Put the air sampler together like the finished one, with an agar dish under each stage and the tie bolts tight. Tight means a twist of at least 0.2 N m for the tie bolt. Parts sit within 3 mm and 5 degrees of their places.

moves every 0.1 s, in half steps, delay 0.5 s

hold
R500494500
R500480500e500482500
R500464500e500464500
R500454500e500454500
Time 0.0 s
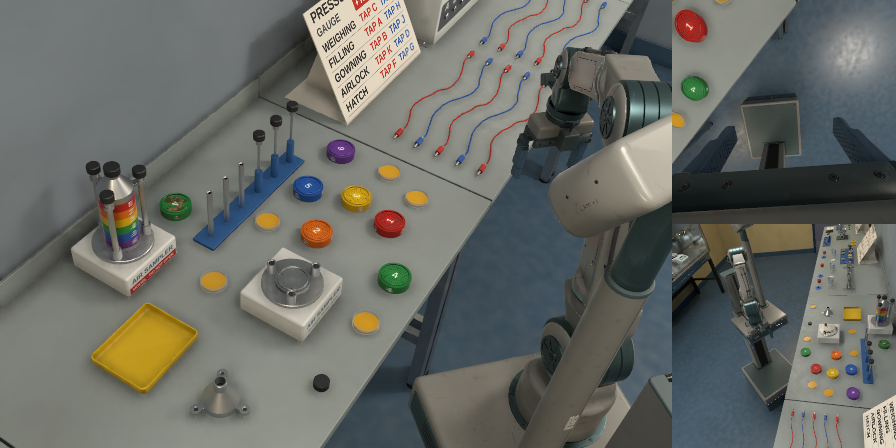C545 R617746533503600500596497527110e610651451

R500454500e500456500
R500460500e500458502
R500476500e498468502
hold
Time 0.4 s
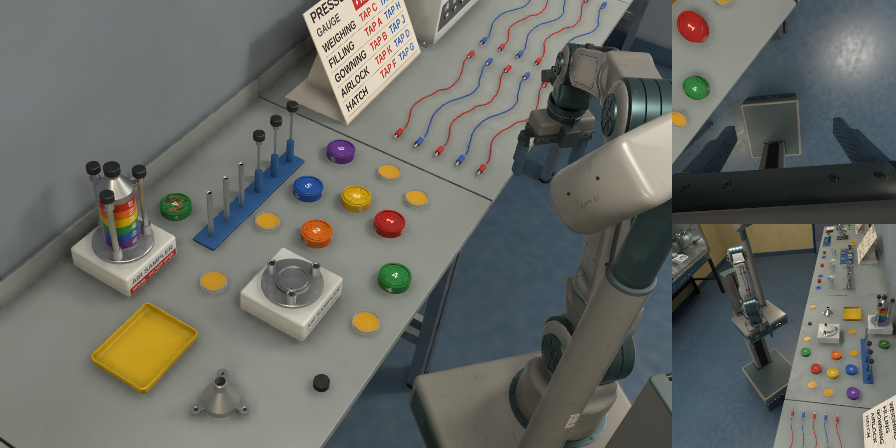C545 R617743533503600500596497527110e610650451

R500500500
hold
hold
hold
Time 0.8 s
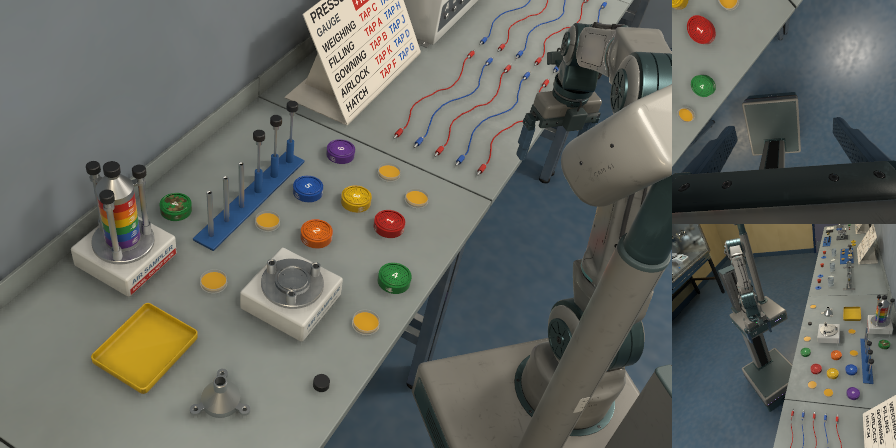C545 R617734533503600500596497527110e610640451

B500500496
B500500483
B500500465
R504500499 B500500447
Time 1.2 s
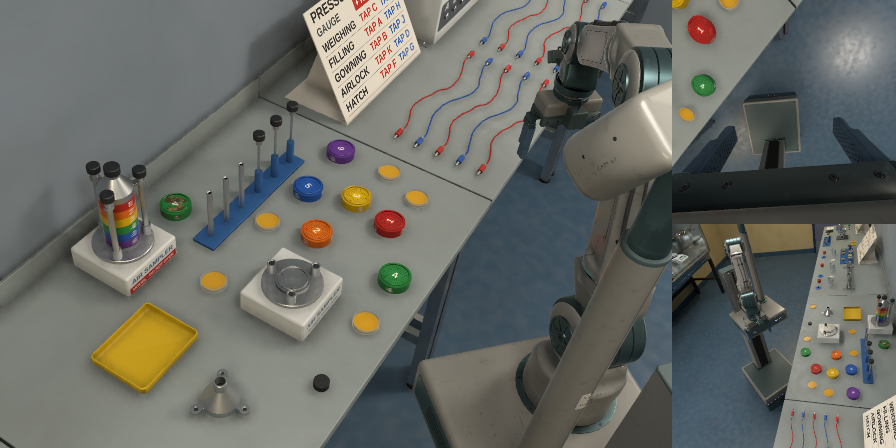C545 R617734533503600500596497527110e610638451

B500500438
B500500438
B500500447
B500500461
B500500480
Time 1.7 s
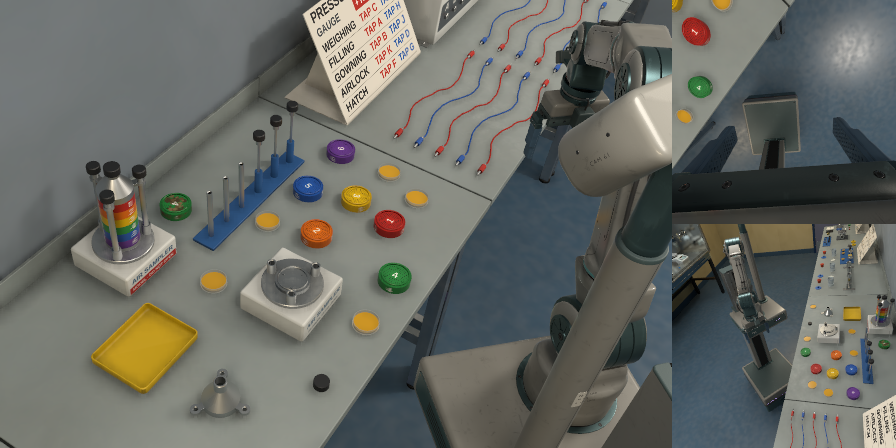C545 R622734533503600500597497523110e611638451

R498500500 B505500495
B515500502
R499500504 B529500502
B543500501
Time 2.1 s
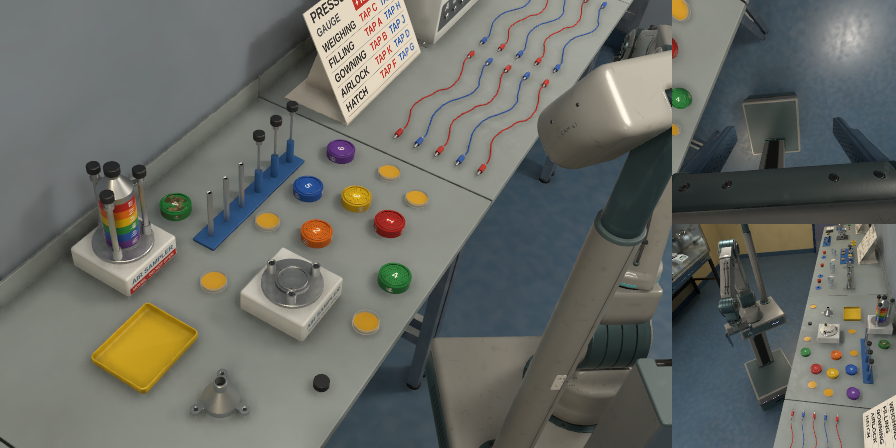C545 R644734530503600500600497506110e619638452

B553500500
B559500500
B562500500
R500500500 B562500500
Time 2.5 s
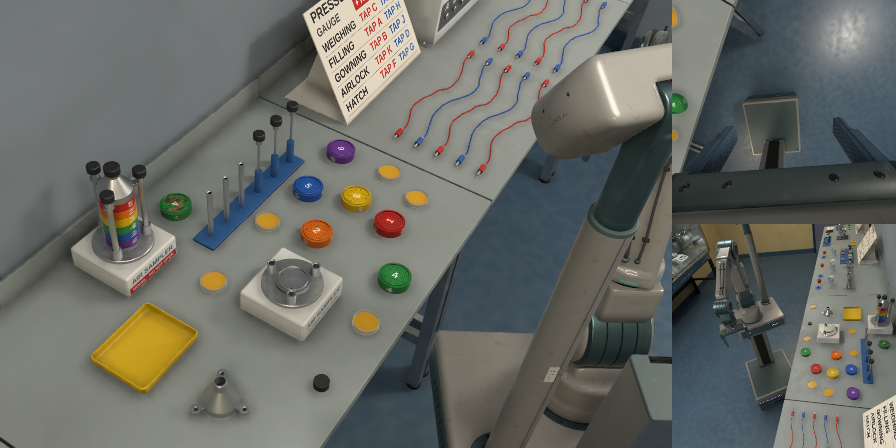C545 R648733531503600500600497502110e620638454

B558500499
B550500499
B540500500
B527500500
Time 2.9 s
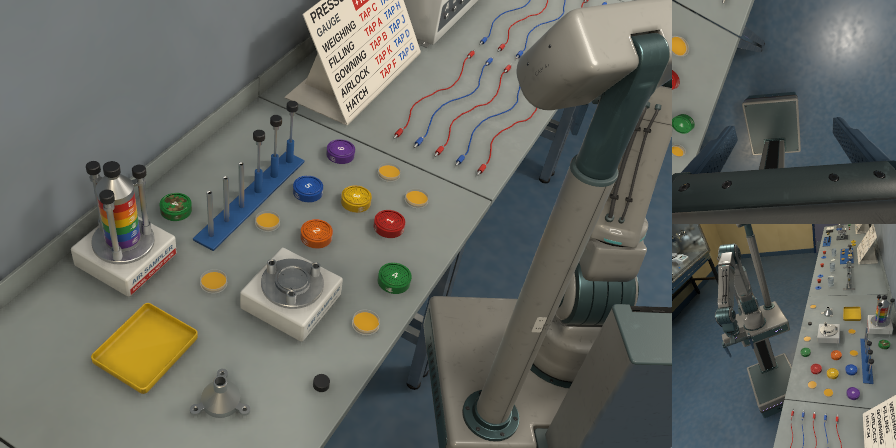C545 R647734552503600500600497502110e620638475

B513500500
B502500504
B499500512
B499500522
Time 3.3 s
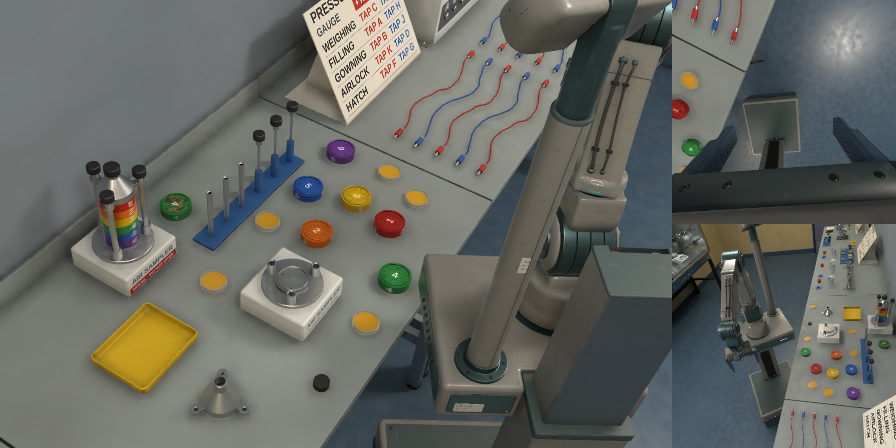C545 R647734577503600499600497502110e619638500

R498502502 B500500533
R498500500 B500500542
B500500551
R498500500 B500500558
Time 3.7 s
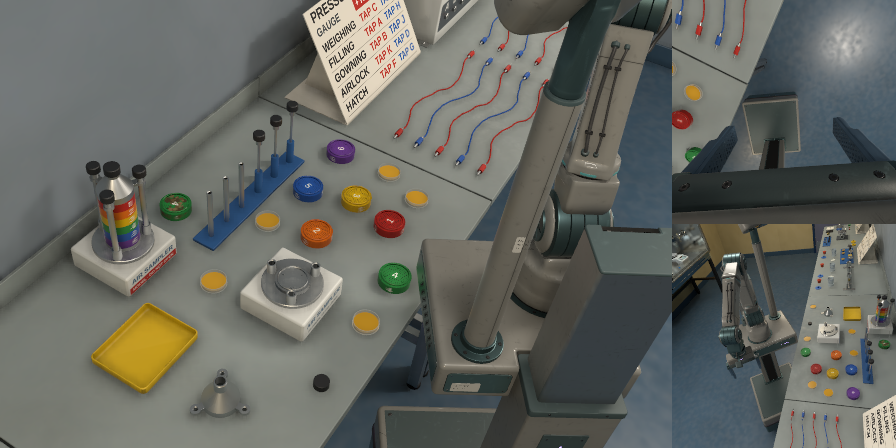C545 R647734584503600499600497502110e619638507

B500500565
R498500500 B500500570
B500500575
B500500579
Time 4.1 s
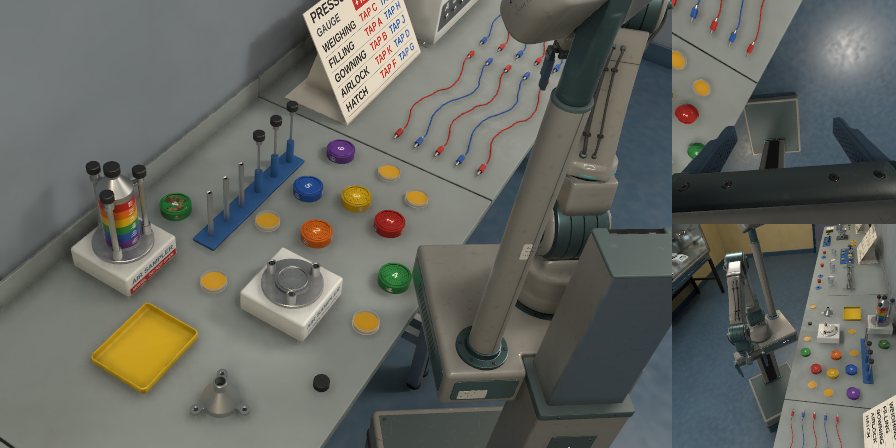C545 R636734586503600500599497511110e615638507

B500500582
B500500584
B500500584
B500500583
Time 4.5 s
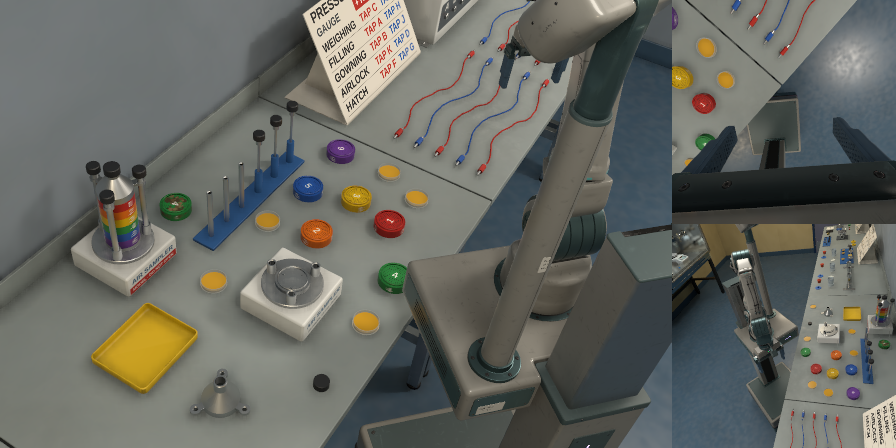C545 R614734588503600500596497529110e608638506

B500500580
B500500576
B500500571
B500500565
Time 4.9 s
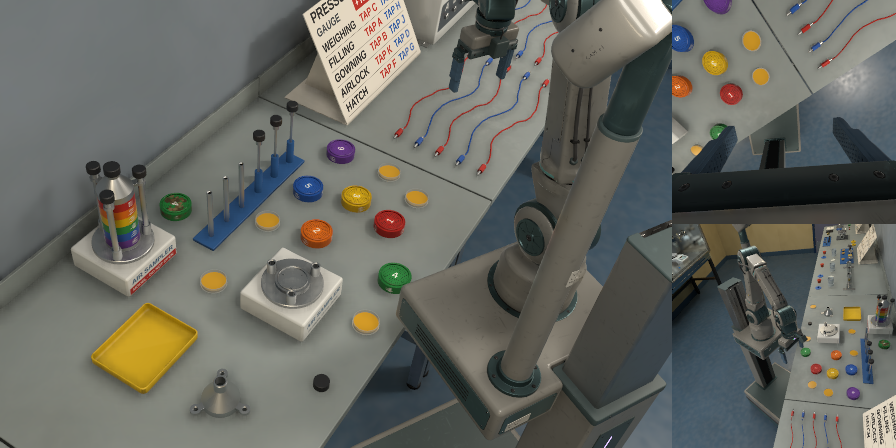C545 R585734584503600501586497551110e599638503

B500500558
B500500549
B500500541
R502500502 B500500532
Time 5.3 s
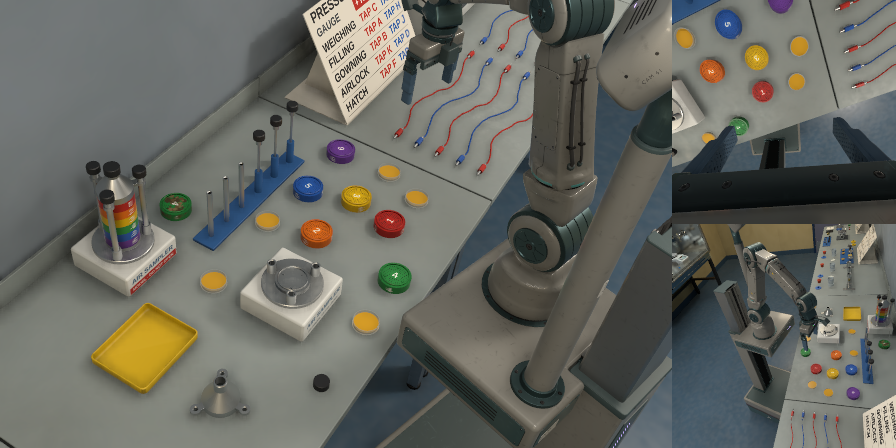C545 R559734573502600501572497570110e591638498

B500500522
B500500512
R502500502
hold
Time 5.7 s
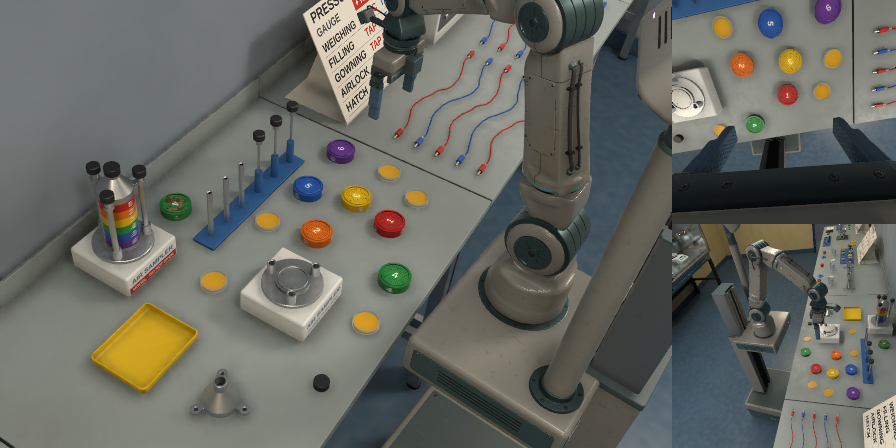C545 R541734561502600502558497581110e586638493

hold
hold
R505508503
R511516508500500500496
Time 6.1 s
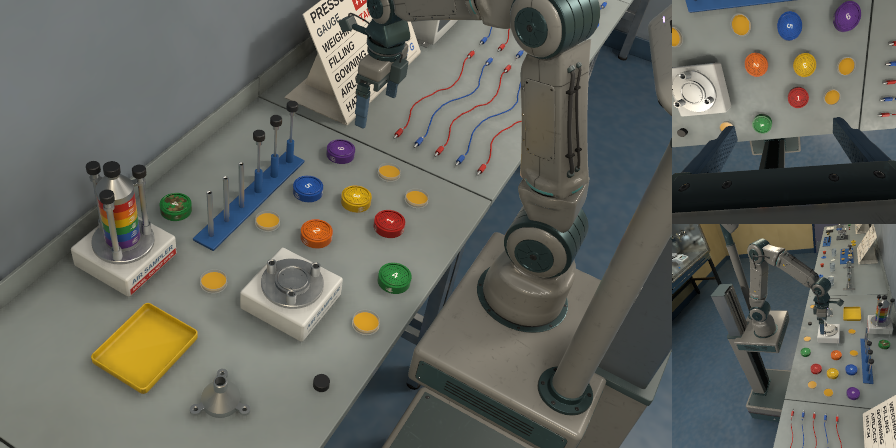C545 R535734556502600502552497585110e584638491

R518524513
R523528516500500500493
R528538520
R534548525500500500495
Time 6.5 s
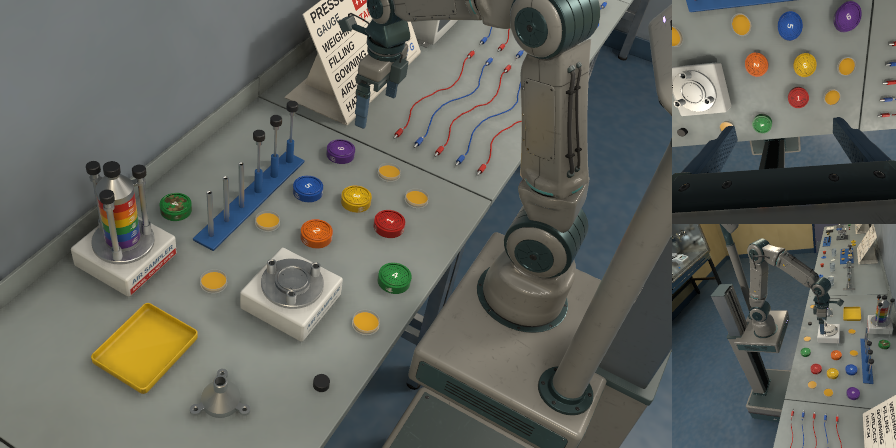C545 R535734556502600502552497585110e584638491

R542558532
R549564537500500500494
R551568538
R551570538500500500495
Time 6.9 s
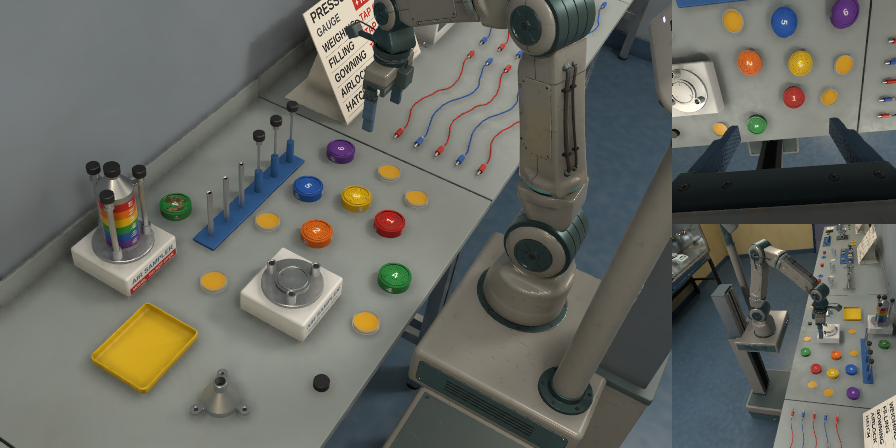C545 R539739559502600502552497585102e583639492

R551572540
R553572540502500500495
R551574536
R548576533500500500497
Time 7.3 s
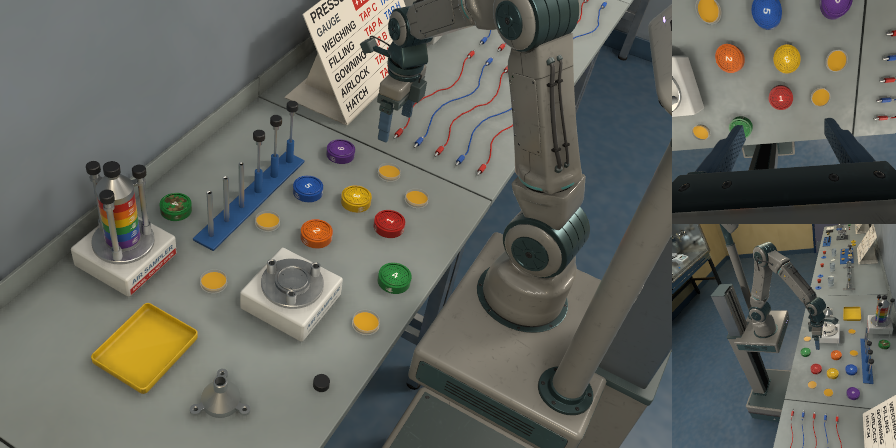C545 R548752566502600502552498585091e580641498

R539578528
R532576523
R523572515
R518568509
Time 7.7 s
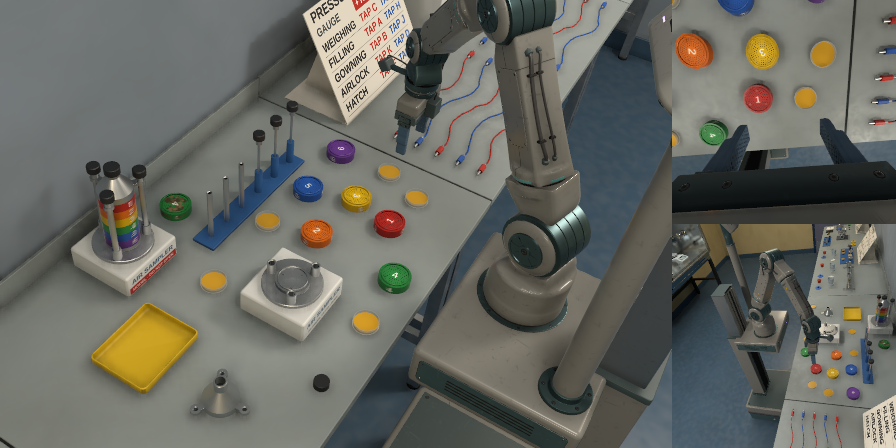C545 R559768574502600502552497585081e576646510

R509562507
R505556505502500500497
R503550504
R502544502
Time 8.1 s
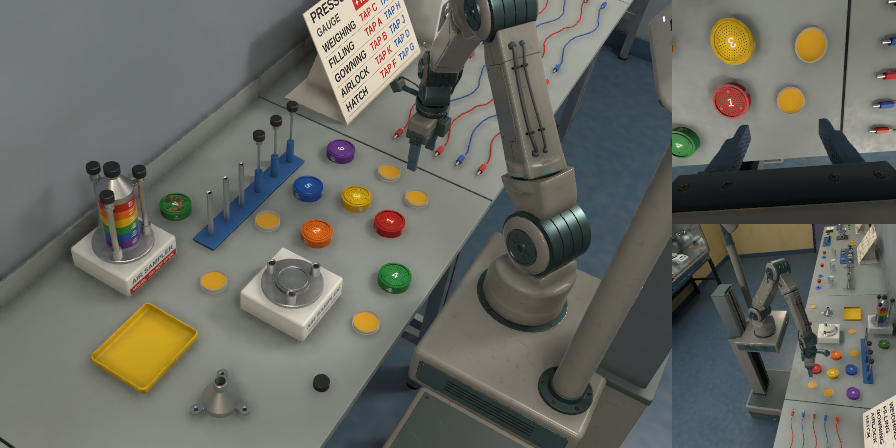C545 R567784580502600501552498585078e574654523

R502534500
R500528498
R500522500
R500516500
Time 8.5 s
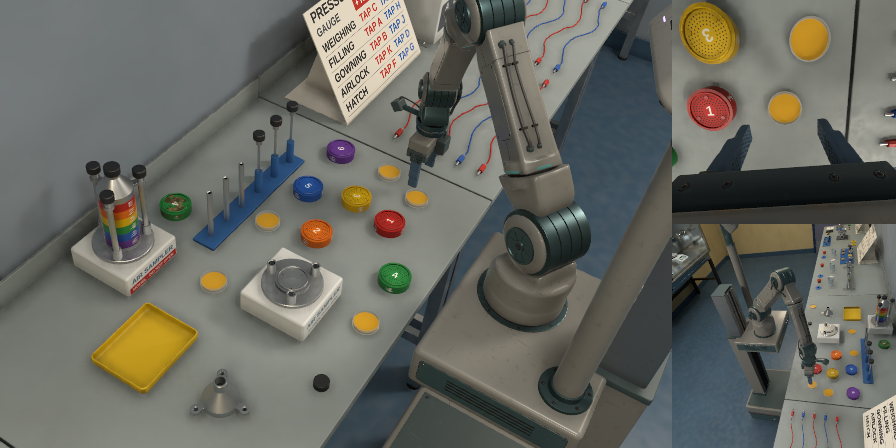C545 R569797581502600502552497585075e573661533

R500508500
R500502500
hold
hold
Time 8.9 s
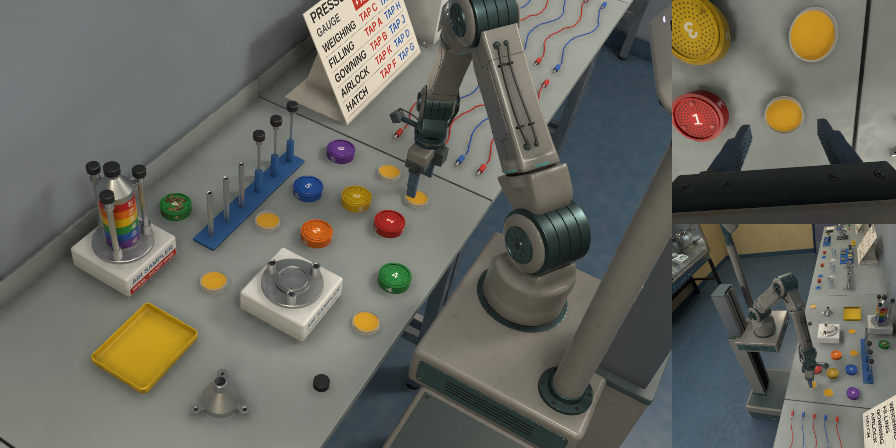C545 R569804581502600502552497585075e573666538

R500508500500500500503
R500518500500500500496
R500526500500500500496
R500528500500500500496
R500524500
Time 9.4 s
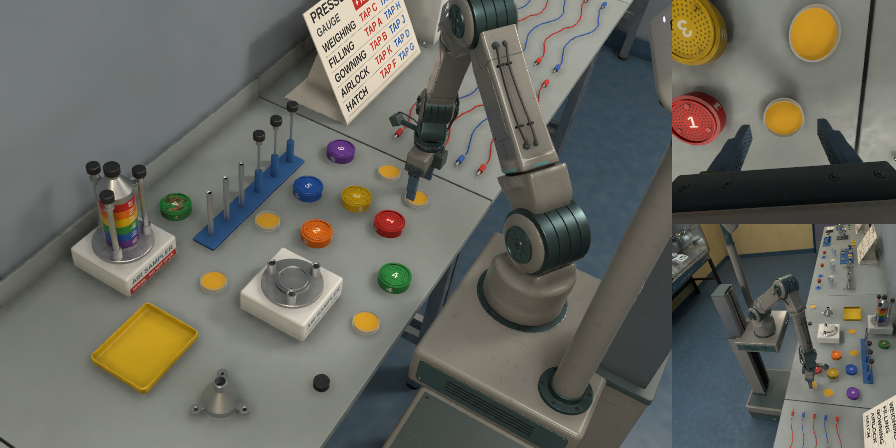C545 R569806581502600502552497585075e573668540

R500520498
R500514498
R500512498
R500508500
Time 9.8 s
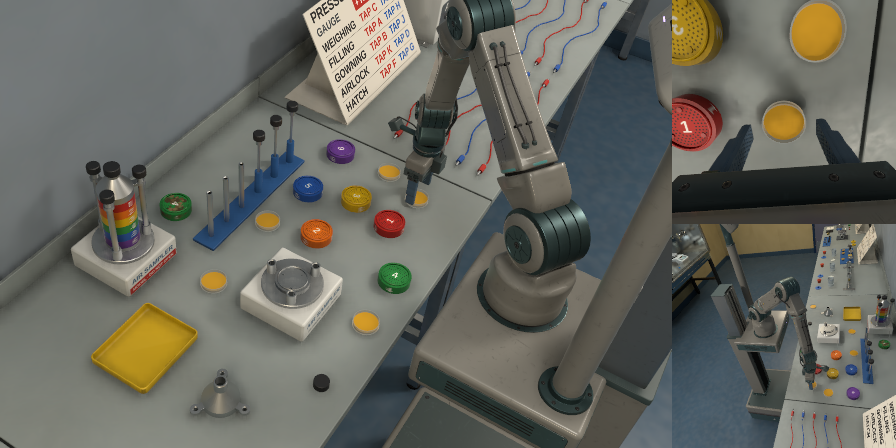C545 R569810581502600502552497585072e572670542

R500504500500500500503
hold
R500500498500500500496
hold
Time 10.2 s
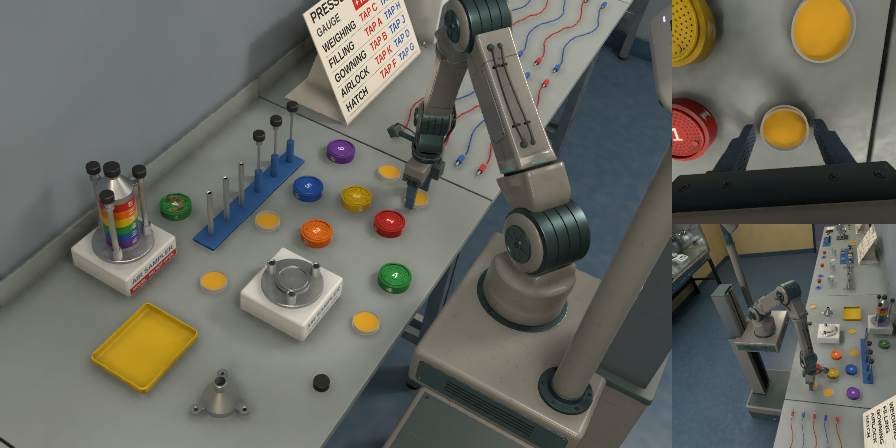C545 R569814581502600502552497585066e572673544

R500498500500500500496
hold
R500500500500500500496
hold
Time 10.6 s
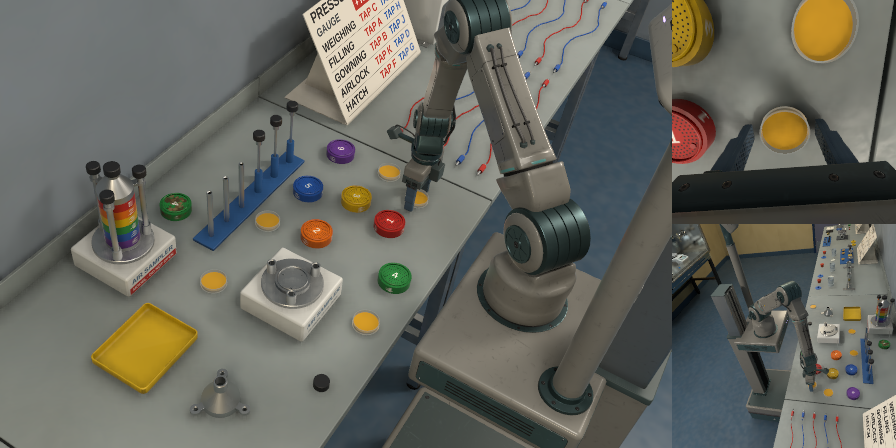C545 R569815581502600502552497585069e572674545

R500500500500500500496
hold
R500500500500500500496
hold
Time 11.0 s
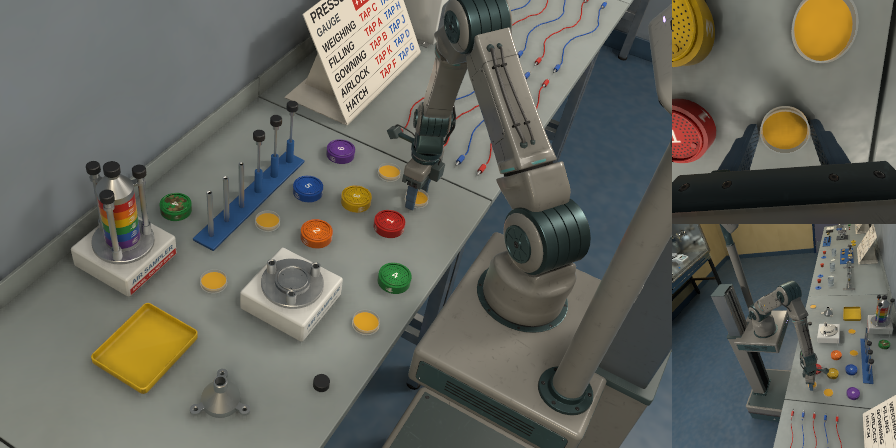C545 R569815581502600502552497585055e572674545

R500500500500500500496
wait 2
R500490500
R500480500
R500468500
R500458500e498472474
R500446500
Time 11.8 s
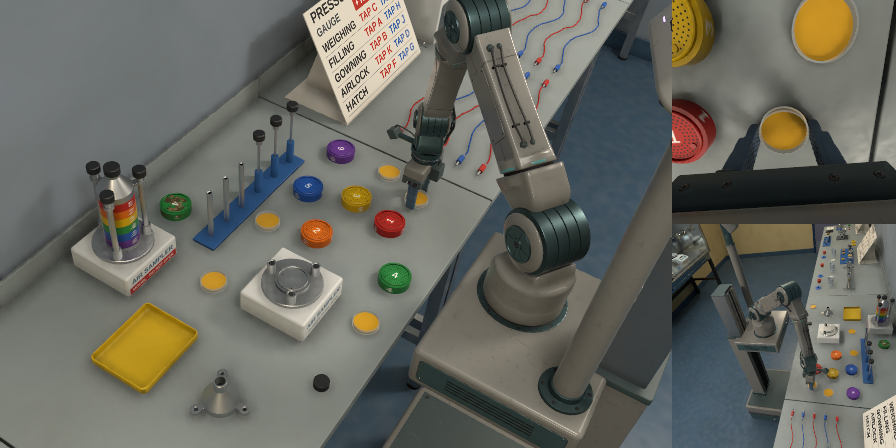C545 R569815581502600502552497585054e572674545

R500436500
R499422496
R494414489
R477420471
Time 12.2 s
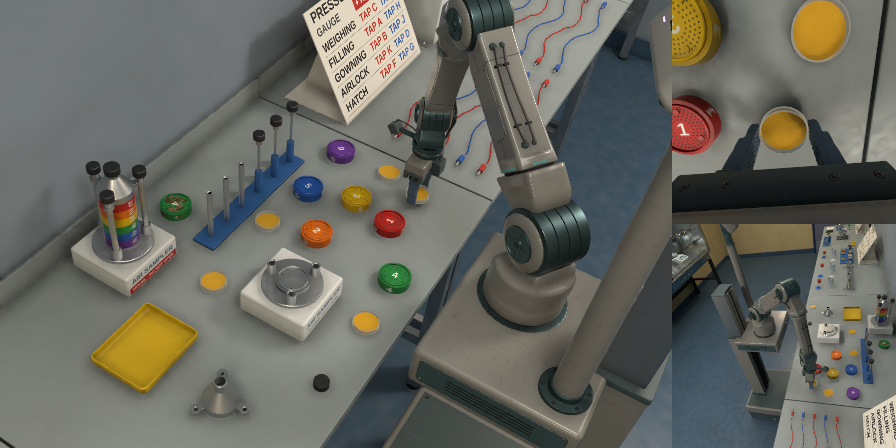C545 R569810581502600502552497585054e573671543

R460434454
R446458440
R438478431
R435492428
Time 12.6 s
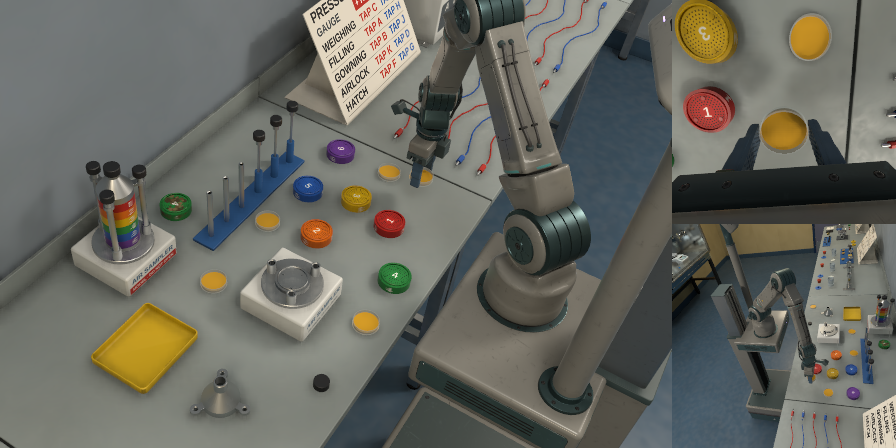C545 R569795580502600502552497585054e573662534

R435496426e473488450
R437498427
R435498428
R435498428
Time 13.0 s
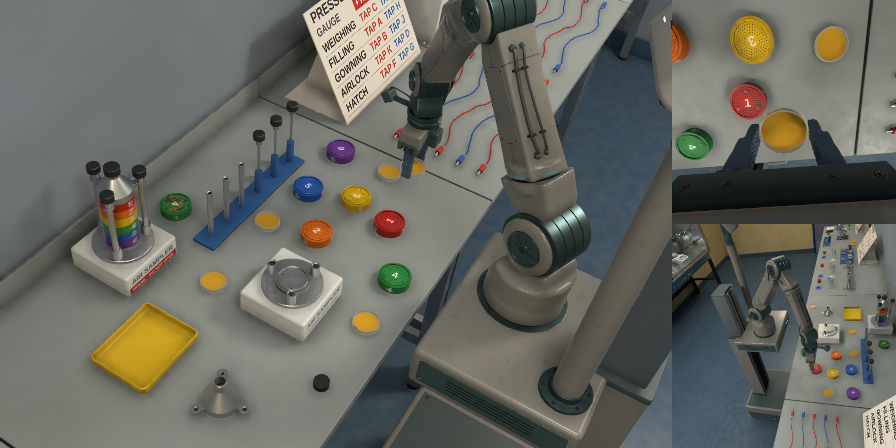C545 R560783570502600503552497585054e572652520

R435498426
R435498426
R435498426
R435498428
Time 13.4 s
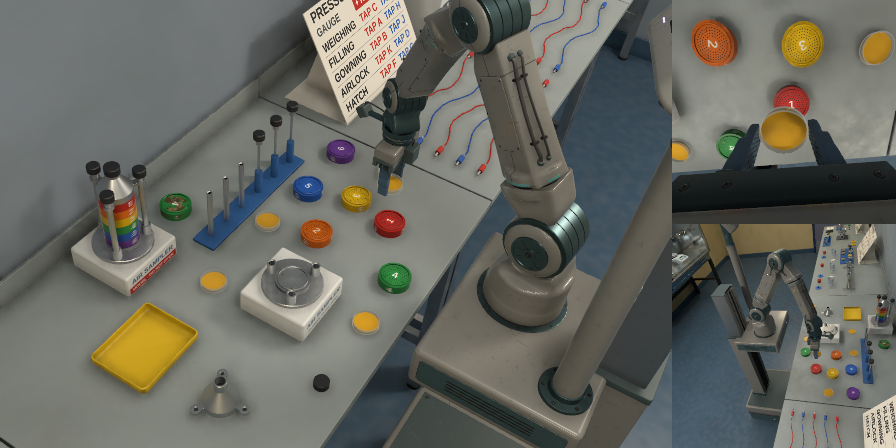C545 R546782554502600502552497585054e567649509

R435498428
R435498428
R435498428
R440498429e476506455
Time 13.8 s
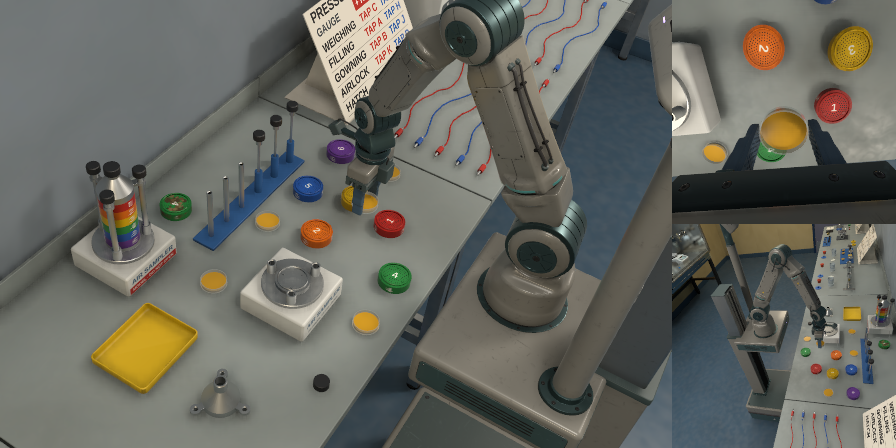C545 R532782539503600502552497585054e562648499

R444498432
R447500438
R450504445
R458510452
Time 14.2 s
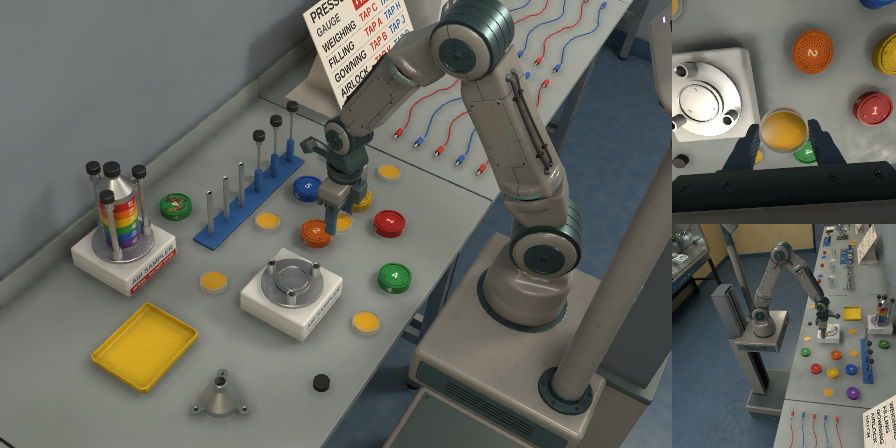C545 R519781523502600502552497585054e557649490

R465518459
R473526470
R481532481
R490532489
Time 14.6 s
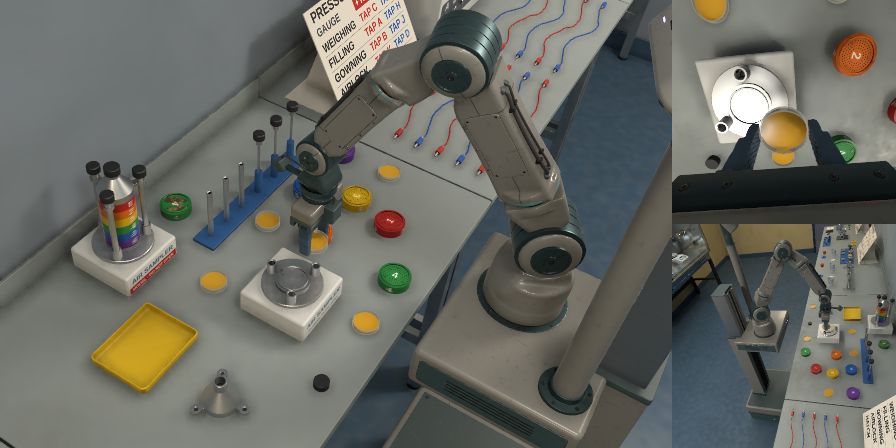C545 R507781509502600502552497585054e553650481

R497530496
R500524500
R500518500
hold
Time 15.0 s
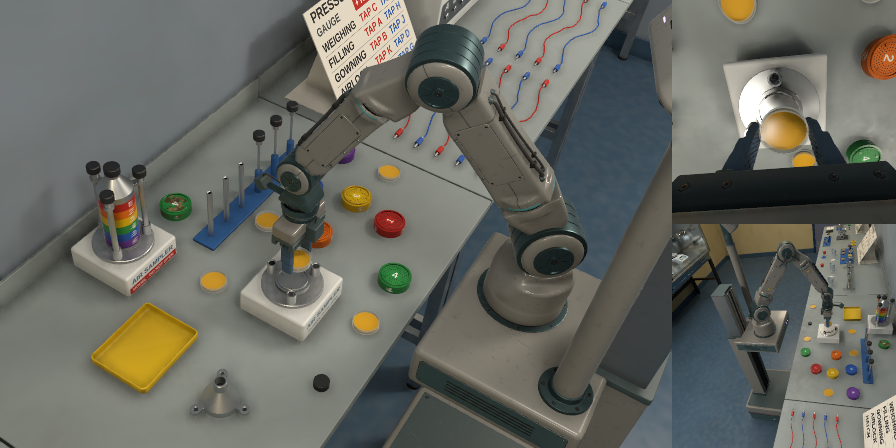C545 R500786501502600502552497585054e547654477

hold
hold
R500504502
R498510502
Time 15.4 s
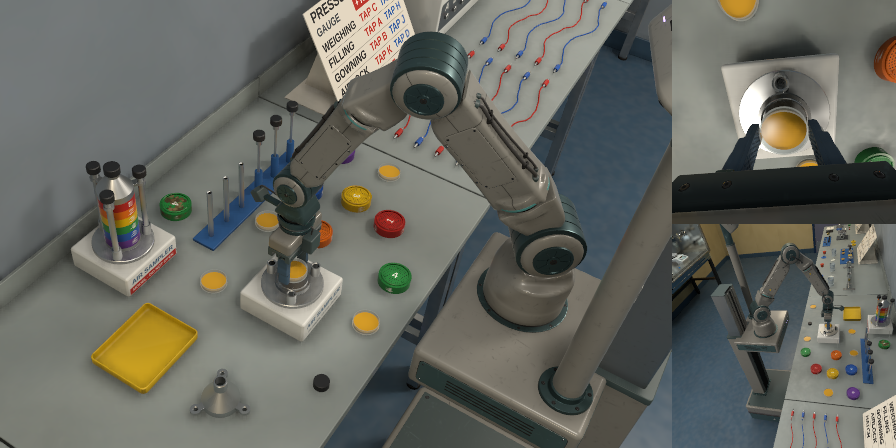C545 R499792500502600502552497585054e543657477

R498512502
R500512502500500502500
R500512502
R500510502
R500506500
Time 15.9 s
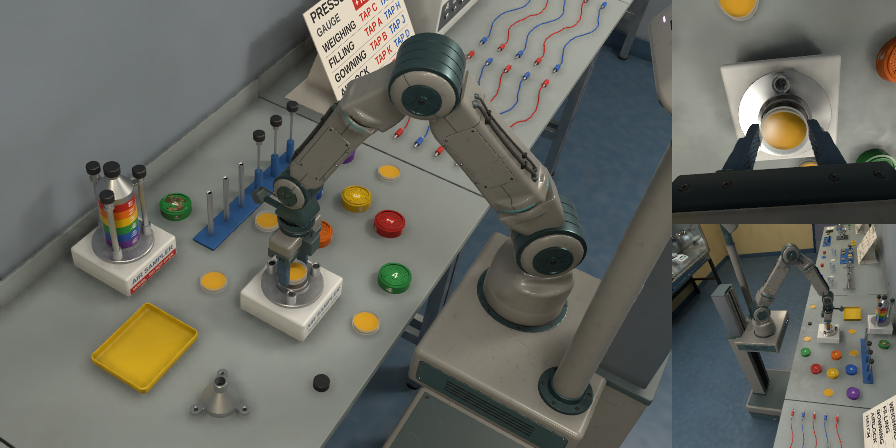C545 R499793500502600502552497585054e542658478

hold
hold
R500502500500500500514
R500502500500500500512
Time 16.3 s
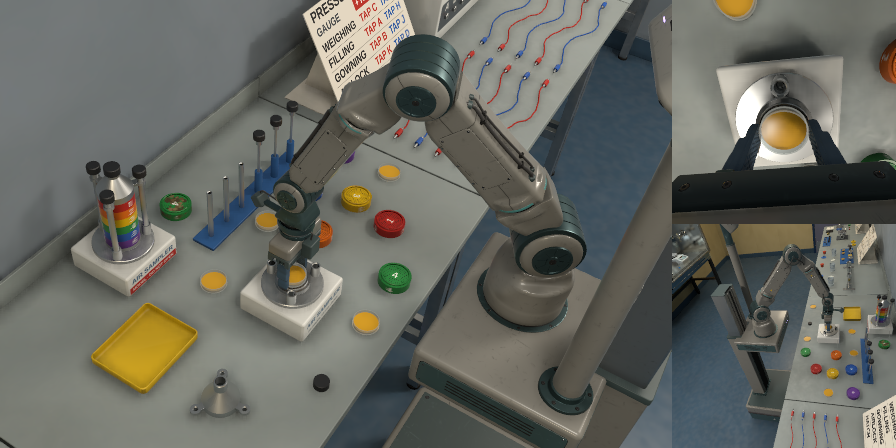C545 R499795501501600502552497585054e540660479

hold
hold
hold
hold
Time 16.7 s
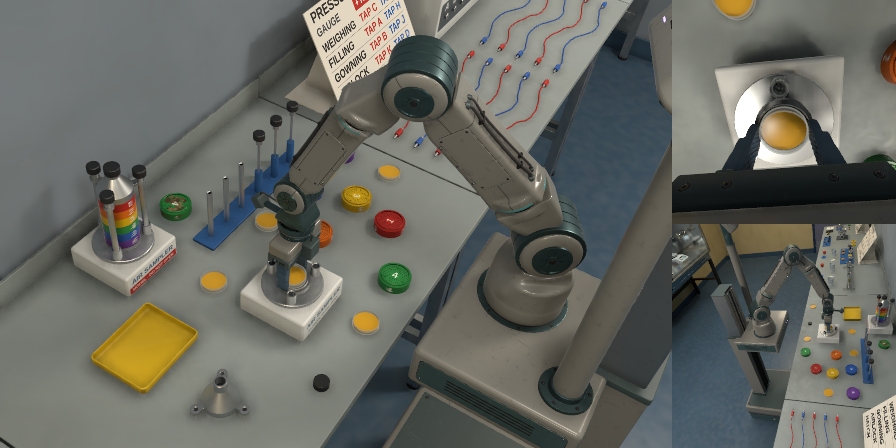C545 R499796501502600502552497585054e540660479

R500490500
R502478500
R502468502
R501460506500498500504
R503452518
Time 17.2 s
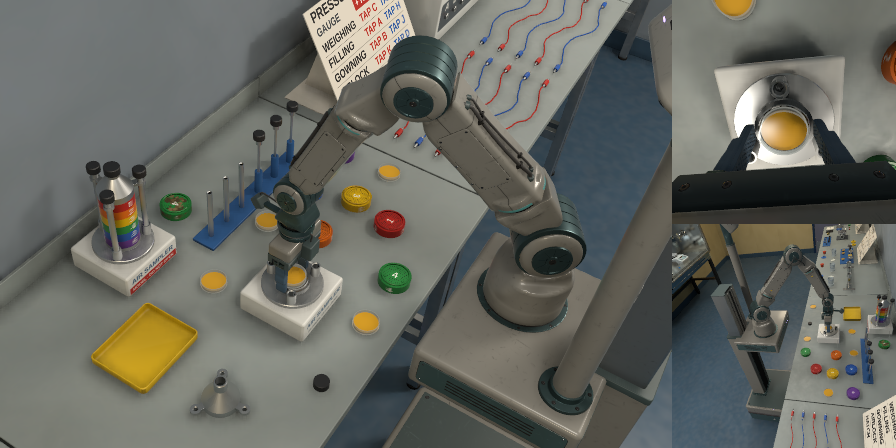C545 R499796501502600502552497585066e540660479

R507448531500496500500
R513460553500494500500
R516476572500492498500
R518492586500490498500e505502542
